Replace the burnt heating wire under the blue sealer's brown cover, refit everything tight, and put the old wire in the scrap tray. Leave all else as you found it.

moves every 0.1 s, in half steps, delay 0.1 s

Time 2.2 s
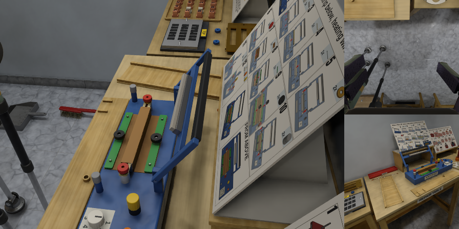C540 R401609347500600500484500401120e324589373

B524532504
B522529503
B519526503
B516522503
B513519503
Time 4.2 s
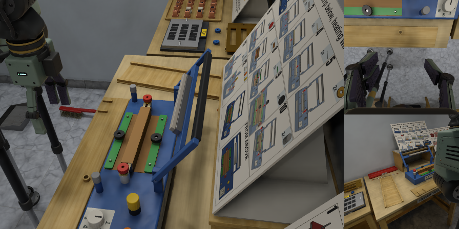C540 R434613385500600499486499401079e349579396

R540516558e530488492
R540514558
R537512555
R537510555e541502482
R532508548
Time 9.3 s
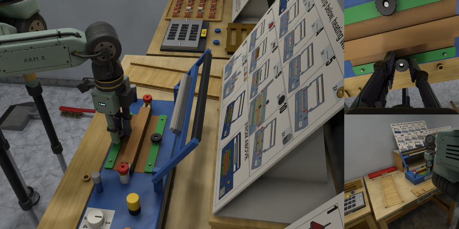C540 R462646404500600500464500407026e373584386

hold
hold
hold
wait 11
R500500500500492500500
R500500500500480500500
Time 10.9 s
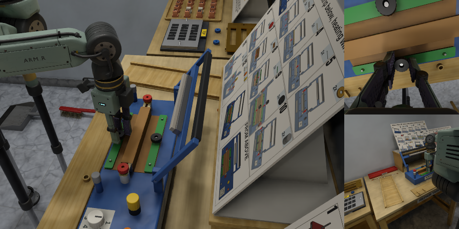C540 R461646404500600500464500407025e373584386

R500500500500472500500
R500500500500470500500
R500500500500468500500
R500500500498468500500
R500500500498468500500
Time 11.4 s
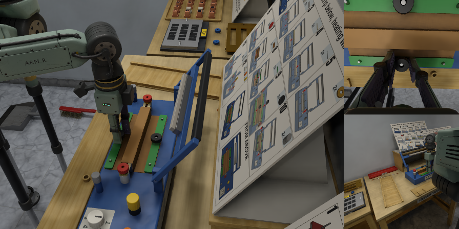C540 R462646405500600500490500400025e373587385

R500500500500470500500
R500500500500470500500
R500500500498470500500
R500500500498470500500
R500500500500470500500
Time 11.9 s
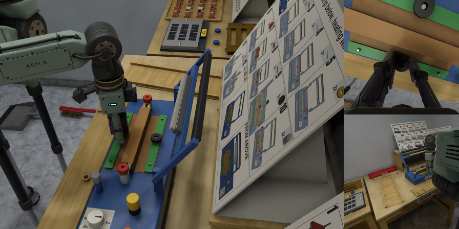C540 R462646405500600500520500402025e373590385

R500500500498470500500
R498500500498470500500
R498500498500470500500
R498500498500470500500
R500500500498470500500
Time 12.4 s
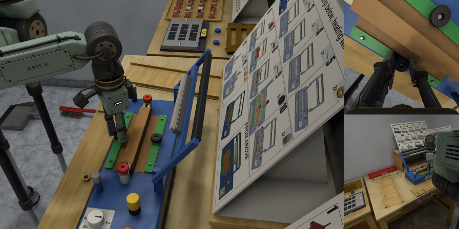C540 R461646405500600500547500412025e374593384

R500500500498470500500
R500500500500478500500
R500500498500488500500
hold
hold
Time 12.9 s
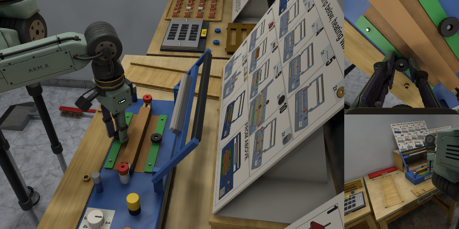C540 R461646405500600500563500423025e374595383

R500500500500500500500
R500500500500490500500
R500500500500478500500
R500500500500476500500
R500500500500486500500
hold
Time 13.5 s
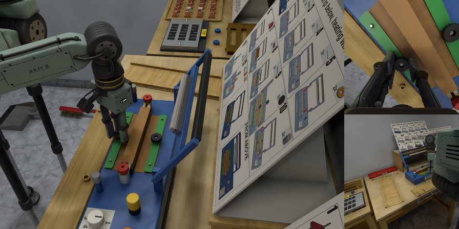C540 R461646405500600500572500431025e374597383

R500500498500498500500
hold
hold
R500500500500500500515e507538495
Re523590491
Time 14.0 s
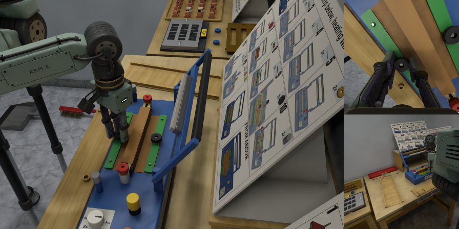C540 R461646405500600500574500433025e375597383

Re528602494
Re525580499
hold
hold
hold
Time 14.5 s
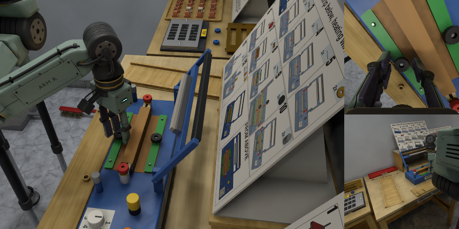C540 R461646405500600500574500433040e380617382

hold
hold
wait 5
R502500498500520500500e492470498
R502500498500542500500e480436498
R500498498500558500500e474410505
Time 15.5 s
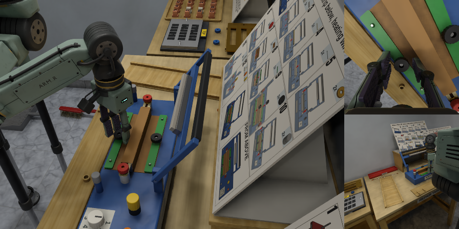C540 R462646405500600500570500429041e379614382

R498500500500566500500e478418507
R498500500500574500500
R500500498500576500500e493474503
R498500498500574500500
R498500500500570500500
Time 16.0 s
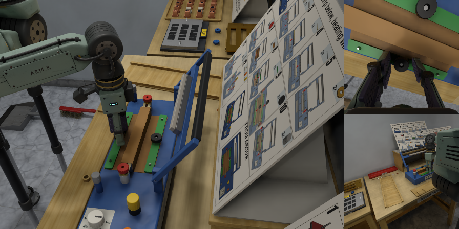C540 R462646404500600500514500401040e375598383

R498500500500562500500e495486503
R500498498500550500500
R500498500500528500500
hold
R500500500
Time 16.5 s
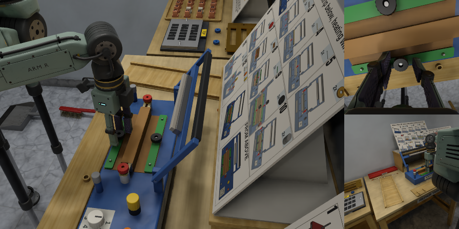C540 R461646404500600500464500407040e374594384

hold
R500500500500500500460
hold
hold
hold
hold
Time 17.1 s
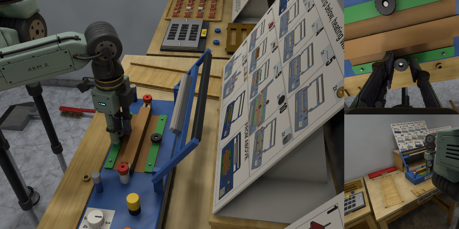C540 R461646404500600500464500407027e374594384

hold
hold
hold
hold
hold
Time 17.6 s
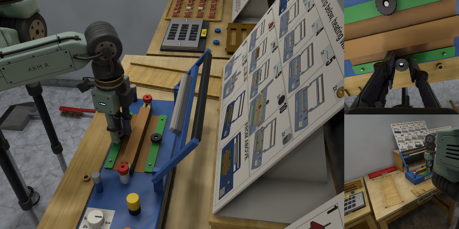C540 R461646404500600500464500407025e374594384

R500500500
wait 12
R500500500500492500500
R500500500500480500500
R500500500500472500500
R500500500500470500500
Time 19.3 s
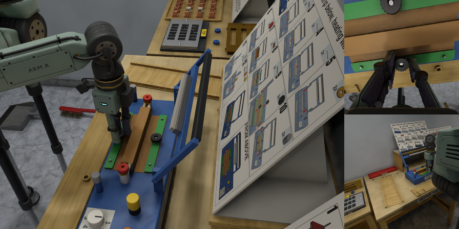C540 R461646404499600500473500404025e374595383

R500500500500470500500
R500500500500470500500
R500500500500470500500
R500500500500470500500
R500500500500470500500
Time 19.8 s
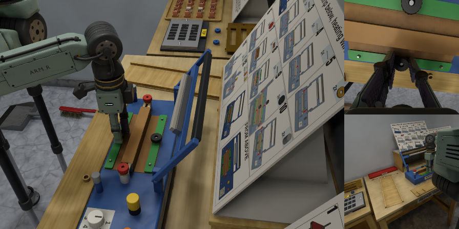C540 R461646405500600500502500400025e375598383

R500500500500470500500
R500500500500470500500
R500500500500470500500
R500500500500468500500
R500500500500470500500
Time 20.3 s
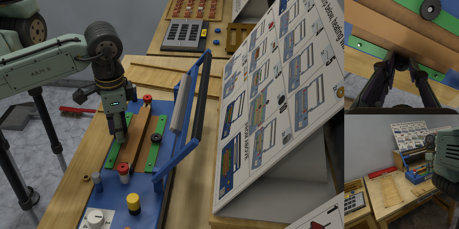C540 R461646405500600500530500405025e375600383

R500500498500470500500
R500500498500470500500
R500500500500470500500
R500500500500470500500
R500500500500476500500
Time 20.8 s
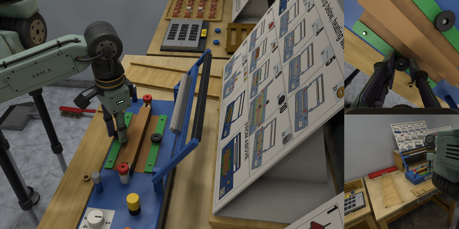C540 R461646405500600500556500417025e376603382

hold
hold
R500500500500500500500
hold
R500500500500484500500
R500500500500456500500
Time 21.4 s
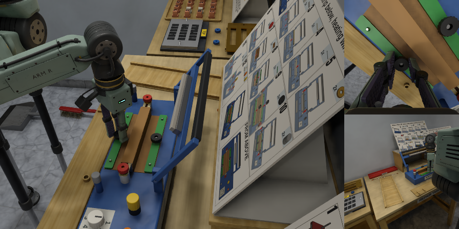C540 R461646405500600500564500423025e376604382

R500500500500438500500
R500500500500434500500
R500500500500434500500
R500500500500432500500
R500500500500432500500
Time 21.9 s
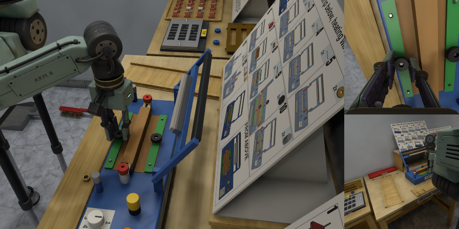C540 R461646405500600500596500472025e377608382

R500500500500432500500
R500500500500430500500
R500500500500432500500
R500500500500432500500
R498500500500432502500
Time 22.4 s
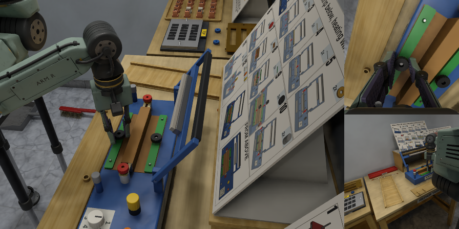C540 R461646405500600500593500536025e378612382

R498500500500434502500
R498500500500432500500
R500500500500430500500
R500500500500448502500
R500500500500476502500
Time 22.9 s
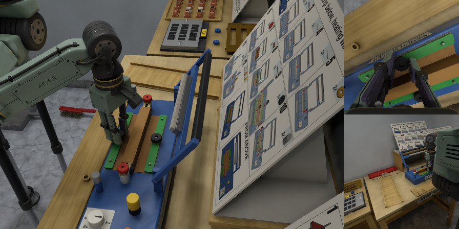C540 R461646405500600500554500584025e379616382

R500500500500494500500
hold
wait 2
R500498500e496490499
hold
R500496500e494482501
